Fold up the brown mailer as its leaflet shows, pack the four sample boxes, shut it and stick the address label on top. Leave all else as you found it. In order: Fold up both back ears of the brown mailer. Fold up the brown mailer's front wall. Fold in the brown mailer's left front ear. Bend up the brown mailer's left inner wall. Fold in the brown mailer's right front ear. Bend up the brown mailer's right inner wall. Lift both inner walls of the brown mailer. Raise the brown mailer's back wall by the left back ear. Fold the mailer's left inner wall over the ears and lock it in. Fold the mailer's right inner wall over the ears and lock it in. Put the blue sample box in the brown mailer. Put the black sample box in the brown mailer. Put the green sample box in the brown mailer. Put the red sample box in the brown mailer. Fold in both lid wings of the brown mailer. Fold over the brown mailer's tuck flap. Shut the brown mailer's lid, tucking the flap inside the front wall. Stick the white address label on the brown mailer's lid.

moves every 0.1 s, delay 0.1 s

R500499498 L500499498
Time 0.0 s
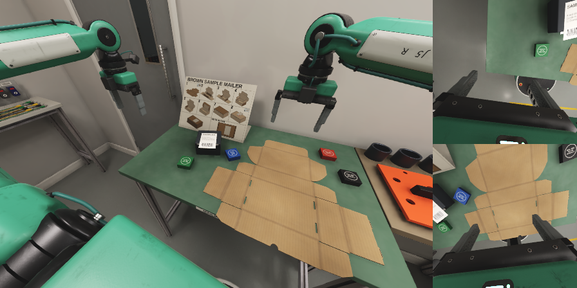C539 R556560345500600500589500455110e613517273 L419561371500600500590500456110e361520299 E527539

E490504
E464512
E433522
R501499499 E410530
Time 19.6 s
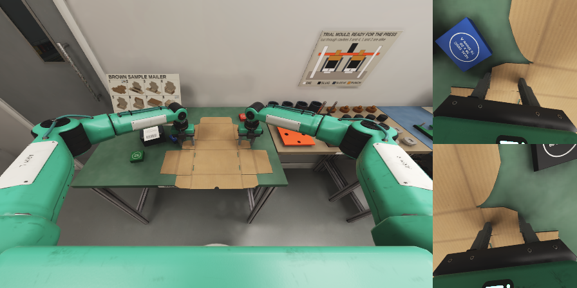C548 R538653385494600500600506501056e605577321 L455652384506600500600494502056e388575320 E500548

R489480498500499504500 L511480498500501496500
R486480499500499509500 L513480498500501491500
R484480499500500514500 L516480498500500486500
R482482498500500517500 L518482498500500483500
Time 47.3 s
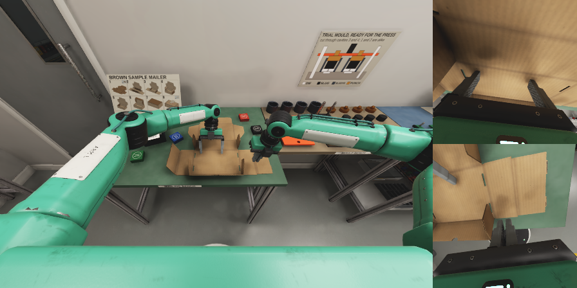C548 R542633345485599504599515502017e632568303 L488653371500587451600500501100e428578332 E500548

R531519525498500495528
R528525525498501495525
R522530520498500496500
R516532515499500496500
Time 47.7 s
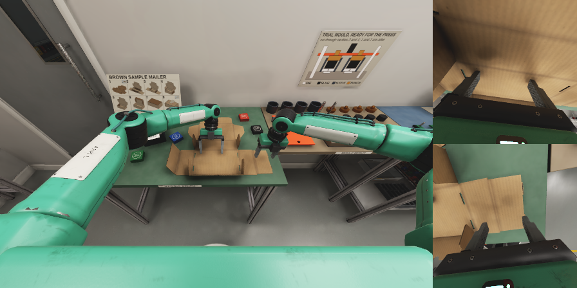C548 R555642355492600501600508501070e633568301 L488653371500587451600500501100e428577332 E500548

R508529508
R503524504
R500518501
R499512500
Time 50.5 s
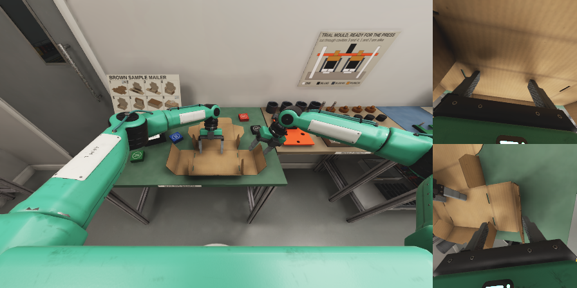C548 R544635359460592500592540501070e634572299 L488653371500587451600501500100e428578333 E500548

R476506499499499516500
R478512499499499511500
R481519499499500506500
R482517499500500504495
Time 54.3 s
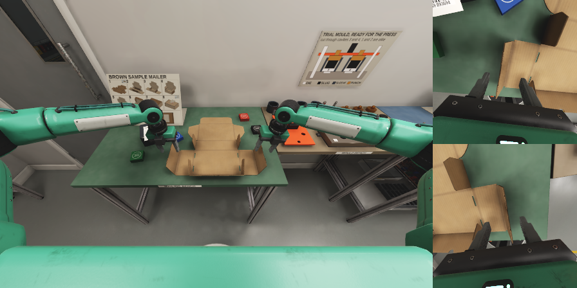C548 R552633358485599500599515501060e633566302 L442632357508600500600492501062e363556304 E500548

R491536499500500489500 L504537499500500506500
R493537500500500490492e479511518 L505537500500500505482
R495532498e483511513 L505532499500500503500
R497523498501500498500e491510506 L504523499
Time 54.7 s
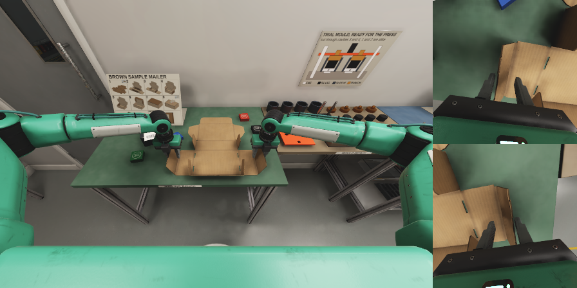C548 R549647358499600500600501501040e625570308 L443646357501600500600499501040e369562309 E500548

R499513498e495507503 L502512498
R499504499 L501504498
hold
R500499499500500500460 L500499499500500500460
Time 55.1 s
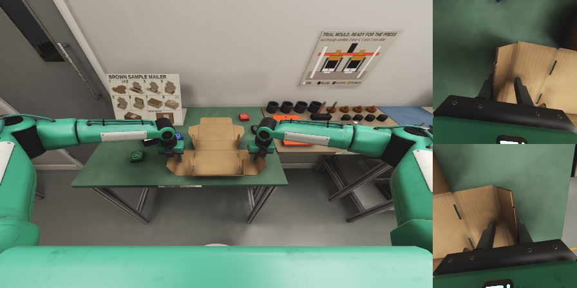C548 R548653358500600500600500501040e623572310 L444653357500600500600500501040e371565310 E500548

hold
hold
hold
R502498499 L497499499
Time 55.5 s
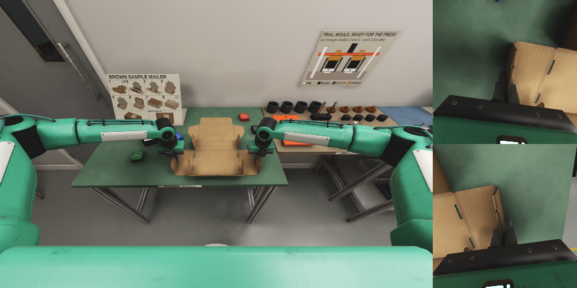C548 R547653357500600500600500502003e623573310 L445652357501600500600499501003e371565310 E500548

R502492499500500497500 L498492499500500503500
R500484499500500495500 L500484499500500506500
R497478499500500493500 L503478500500500508500e513486511
R493476499500500491500 L507476499500500509500e517483514
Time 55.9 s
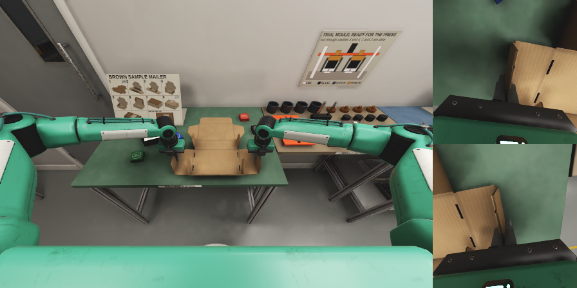C548 R547650357503600500600497501002e622571311 L445649357497600500600503501002e372563311 E500548

R487475499500499490500 L513476499500500510500
R480475498500499489500 L520476499500501510500
R475477498500499490500 L525477499500501510500
R472481498500499491500e463488522 L528480499500501509500
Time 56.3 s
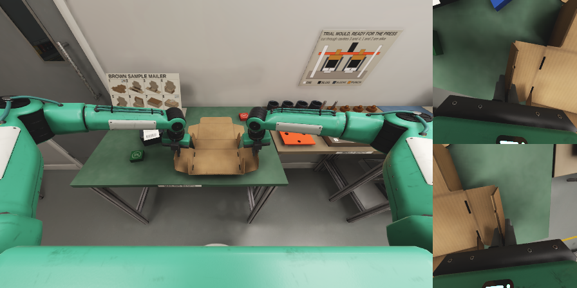C548 R543640357518598500598482501002e614565318 L449639357482598500598518502002e380556318 E500548

R470485498e467492518 L530485498
R474490499e474496513 L526490498
R495498498500499500500 L506498498
R516505499500500501500 L484505499
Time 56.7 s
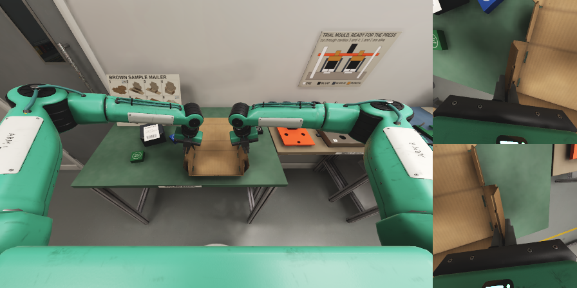C548 R532635357527596500596473501002e602562325 L460634357473596500596527502002e393553324 E500548

R528513499500500504500 L472513499500500496500
R527516499500500506538 L472517499500500495538
R517511499 L482512499500500496500
R507504499
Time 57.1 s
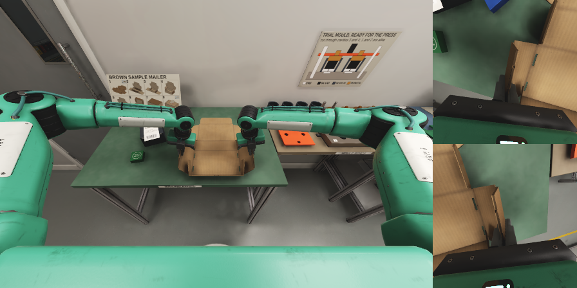C548 R541639357522598500597478501013e611565320 L451639357478598500597522501008e384556320 E500548

hold
R500496499 L501497499
R498483499 L502484499
R496468499500499500500e499483502 L503468500500500500503
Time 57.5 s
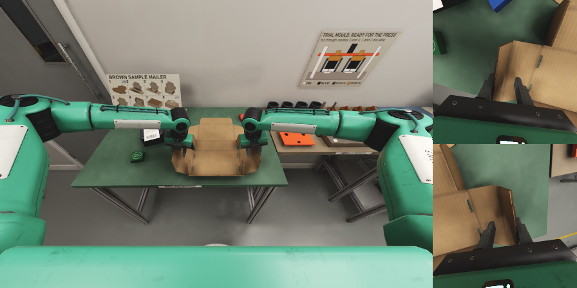C548 R542640357521598500598479501040e612565319 L450640357479598500598521501040e382556318 E500548

R493460498501495502500 L505457504499500499500e502480500
R489461497501490503500 L508456511497500498500e508479503
R481470496501486504500 L513466527494499496500e519488510
R474482495501483505505 L516484540491499494504e527503515
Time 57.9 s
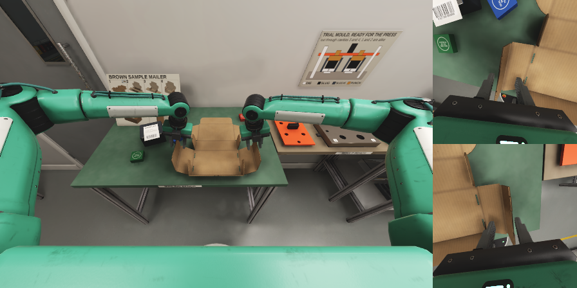C548 R539625357519598503598481508040e613557319 L452624359481598498598519501043e383549319 E500548

R469490495501482506500 L517495548490499493500e535511519
R467496493501482506503 L517502548490499493500e542516521
R466500491501482505500 L517511544490499493500e545521519
R467503490501482505503 L516521537491499493503e546527517
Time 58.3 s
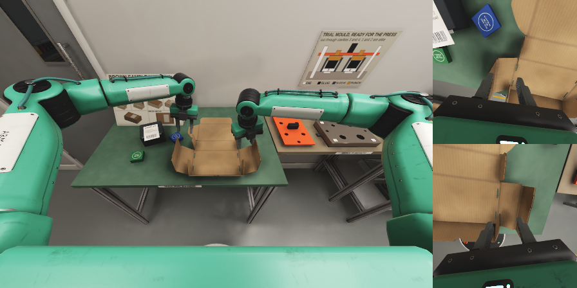C548 R527620355510599508594488532048e609555321 L459620378491598483600510500047e396551325 E500548

R470511492501482506500 L513526528493499494500e542527513
R475519495502482506503 L509525518495499496500
R485526497502482506500 L505516508497500498500
R492529499501482506504 L502505502
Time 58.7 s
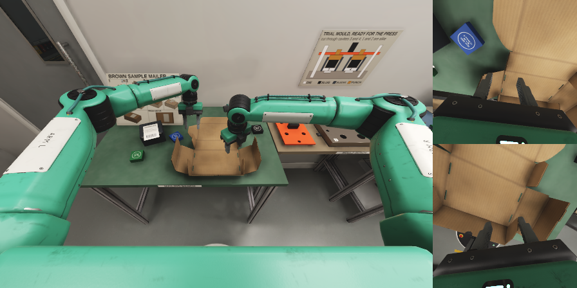C548 R516623352501599511584494553054e604559324 L464627390499596472600502501050e412560331 E500548

R497532500501482506500 L500500499
R499534500501484506500
R500538501501490504500e504521495
R501541502e497520498
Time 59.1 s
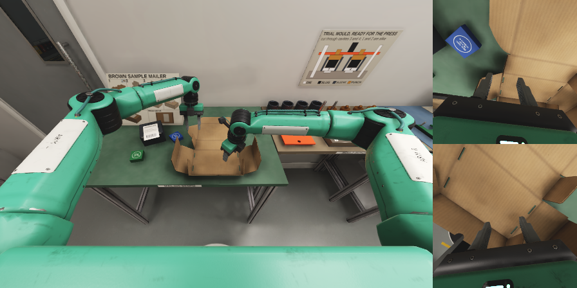C548 R512638352488599511566499575058e606568322 L465630392500596471600500501050e414561331 E500548

R501536501
R500527500
R500518500
R500514499
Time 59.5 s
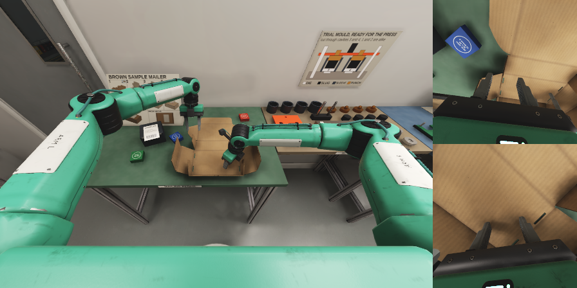C548 R513654353487599511563500577058e606576321 L465631392500596471600500501050e414562331 E500548

R500513498
hold
hold
hold
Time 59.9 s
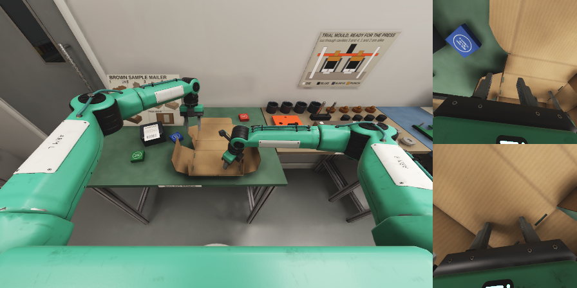C548 R513655354487598511563500577058e605577322 L465631392500596471600501501050e414562332 E500548

hold
hold
hold
L499499501
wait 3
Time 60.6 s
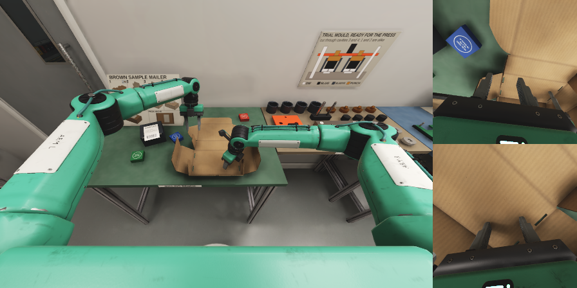C548 R513654354487598511563500577058e605577322 L464631393500596471600501501050e414562332 E500548

R499513498 L500509497496500500500
R498513497 L499519493492500500495
L499526490489500500500
L499525490489500500495
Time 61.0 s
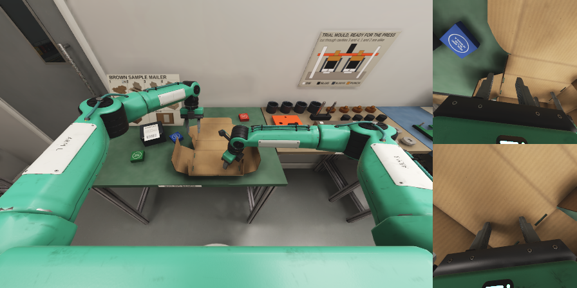C548 R512654354487599511563500577058e605577322 L464636391500593464600501501045e417566332 E500548

R498513497 L499522491491500500500
L499516492493500500495
L499509495496500500500
L499503498499500500495
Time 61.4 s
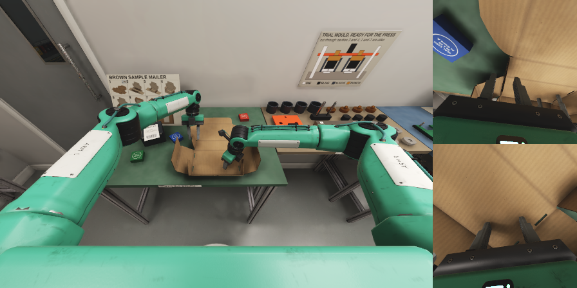C548 R512654354487599511563500577058e605577322 L464644387500588452600500501035e424574332 E500548

hold
L499499500500500500495
L499499500
L499500500500500500495
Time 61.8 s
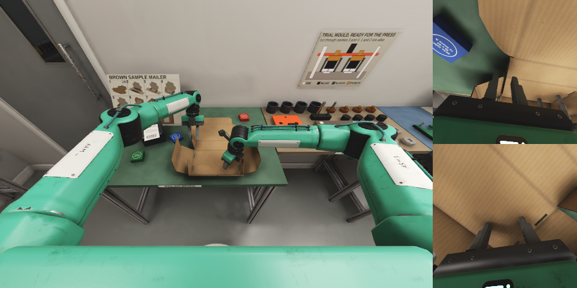C548 R512654354487599511563500577058e605577322 L464645388500588452600501501025e425574332 E500548

L499500499
L499500499500500500495
hold
L499500500500500499495
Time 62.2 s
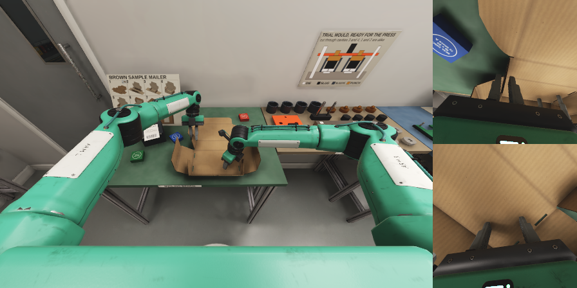C548 R512654354487599511563500577058e605577322 L464645387500588452600501501015e425574332 E500548

hold
L499500499500500500497
hold
L499499499500500500497
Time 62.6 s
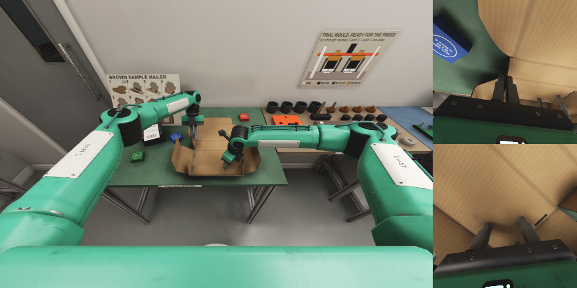C548 R512654354487599511563500577058e605577322 L464645387500588452600500501005e425574332 E500548

hold
L498499499501500501500
L498497497507500502500
L498495495514500503500
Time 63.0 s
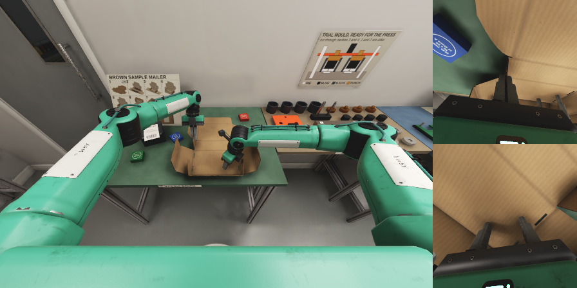C548 R512654354487598511563500577058e605577322 L464645387500589454600501501002e424574332 E500548

L498494493517500503505e463480496
L498494492518500503500
L499494492518500503500
L499495491518499503500
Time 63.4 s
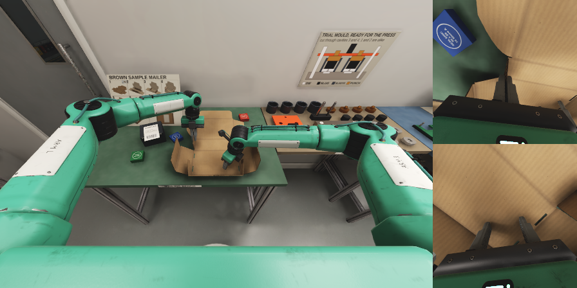C548 R512655354487598511563500578058e605577322 L465642385497597477600504502002e408567330 E500548

L499495491518499503500
L499496490518499503500
L500497490517499503500e485485495
L500498490517499503500
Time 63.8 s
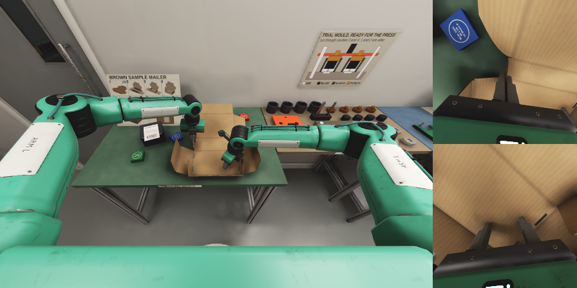C548 R512655354487599511562500578058e605577322 L465641381492600504600507506002e398561327 E500548

L500499490517499503500
L500499490517498502500
L500501489517498502500
L500502489517498502500
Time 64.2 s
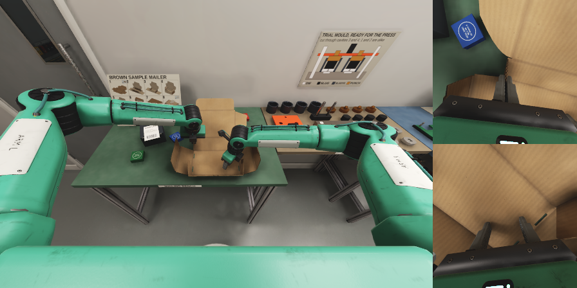C548 R512654354487598511562500578058e605577322 L466640378488595530599509511002e393556325 E500548

L500503489516499502500
L499504489516499501500e500503500
L499505489516498501500
L500506489515498501500
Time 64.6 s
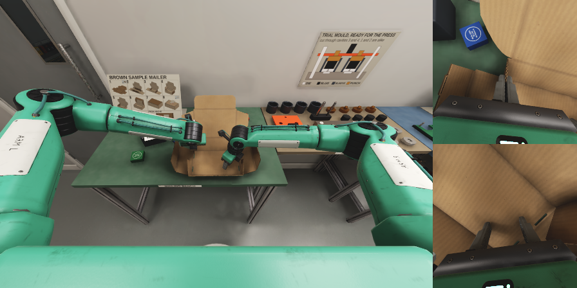C548 R512655354487598511562500578058e605577322 L466640374486583554599507515002e392556325 E500548

L500508488509497499500
R499511498 L500511486503496497500
R500499497 L500513485499496496500
R501484497500501500500 L500514486498497495500
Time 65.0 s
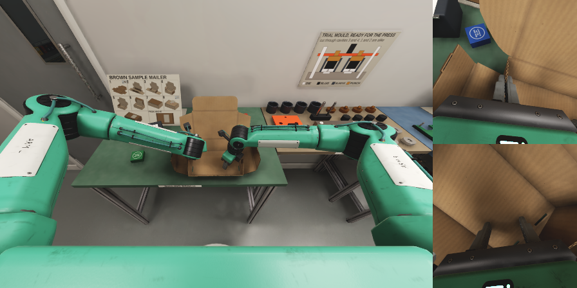C548 R512655354487599511562500578058e605577322 L466641371484575565598505519003e392560325 E500548

R502470498500498499500e504482501 L500511490498498496500e497506500
R502464498500493498500e502476503
R503469497499488497500
R503475497498485497506
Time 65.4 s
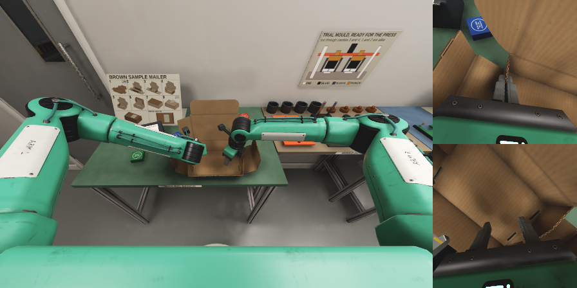C548 R513643353488599510557499582058e606571322 L467643367485575565598500522003e392562324 E500548

R503478498497484496500
R505479499498484496519
R509481498498483496500
R513484498498483496513
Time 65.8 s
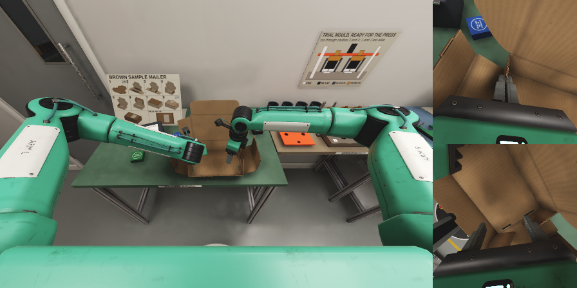C548 R515634352492600504536499593079e606565322 L467643367485575564598501522002e392562324 E500548

R518489499498483496500
R520493499498484496514
R521496499498484496500
R521498498498484496500e507492496
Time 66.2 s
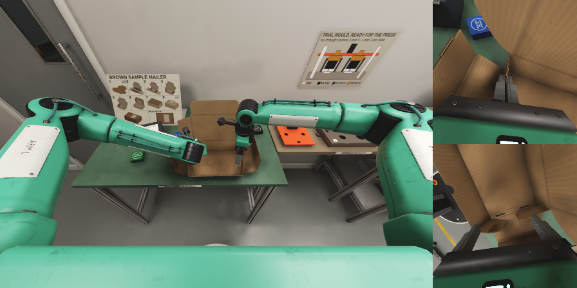C548 R521630352496600501515500599106e610561321 L467643367485575564598501522002e392562324 E500548

R513499499499490497500e503496498
Re500500500
R500500499
hold
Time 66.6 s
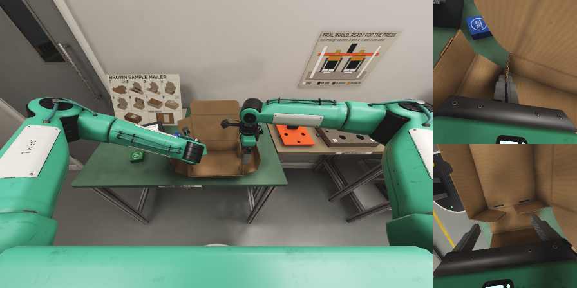C548 R527630352500600499500501600106e612560319 L467644367485575564598501522002e392562324 E500548

hold
hold
R500499500
R500499501
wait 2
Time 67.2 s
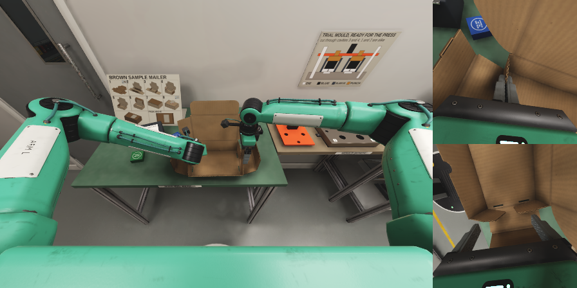C548 R527630352500600499501501600106e612560319 L467644367485575564598501522002e392562324 E500548

hold
R498509500500498500500 L499504499498500499490
R496518500500496500500
R497518500
R498512501501499500500
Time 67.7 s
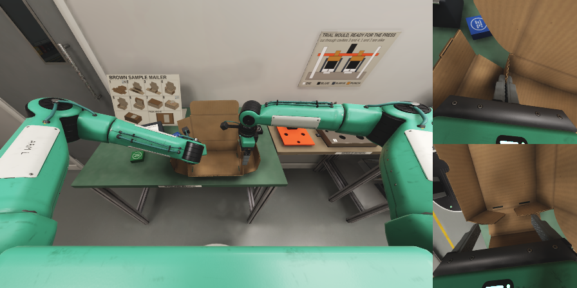C548 R527633353500600498498502600106e611562320 L467644367486576564598500522002e392562324 E500548

R499508505500499500500
R499510509499499500480
R500514511501500500500
R500516510505500500460 L499504499499499499528
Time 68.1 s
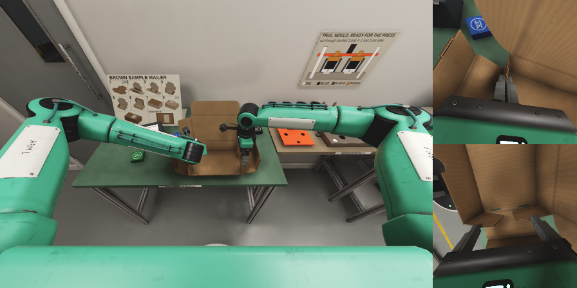C548 R526636354500600497496503600106e609564321 L467644367485575564598501521002e392562325 E500548

hold
R501510499
R501509498
L501498498499500499500
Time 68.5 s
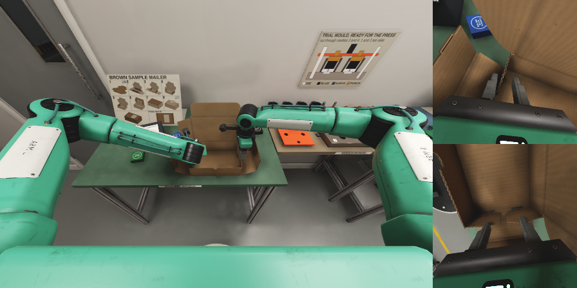C548 R526638358500600502496498600060e609564321 L466645367485576564598501522030e392562325 E500548

L502487490
L502475482
Re498505501 L499468480496502498500e487480494
L495466482492504496494e478474488
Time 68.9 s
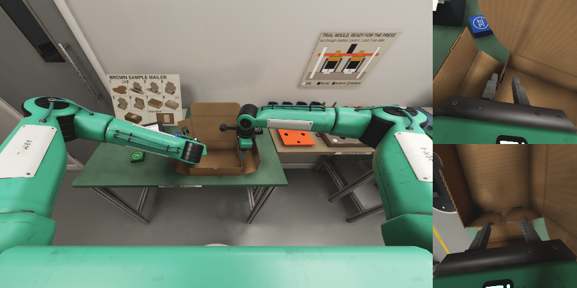C548 R526638358500600502496498600060e609564321 L467640363486576563598500522030e391560324 E500548

L492468486489505494500
L490471490486506492495
L486475493485507492500
L482477495485507492495
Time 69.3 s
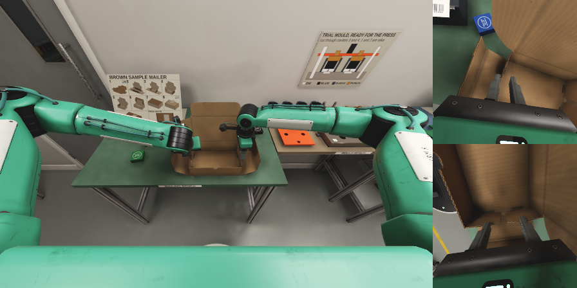C548 R526638358500600502496498600060e609564321 L464626357497586551599494515019e379550317 E500548

L478483498485507491500
L474488500485506491496
L472495502485506491500
L471500503485507491497
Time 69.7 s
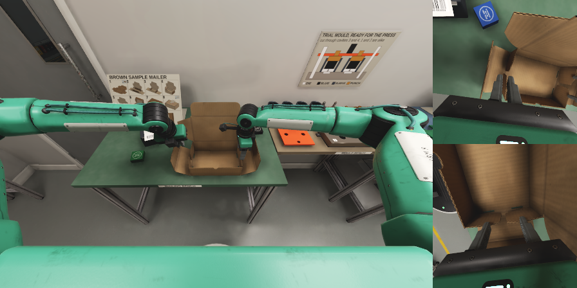C548 R526638358500600502496498600060e609564321 L455619355513594531598484508010e364547305 E500548

L471504502485507492500
L471507501485507492495e487508485
L471510500488505494500
L472512500493503496500
